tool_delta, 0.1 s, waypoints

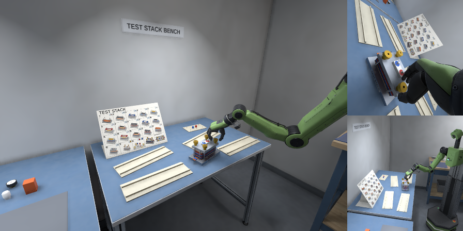R 257 440 859, 8 96 25, -94 -1 33, 35, tips 15 21 124, 24 72 126, 7 72 126, -10 41 66. Base. Camera 559, 0 32 95, 100 -1 0

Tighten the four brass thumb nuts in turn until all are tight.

R502500505500500500501t500500500m500500500r500500500 B500500501
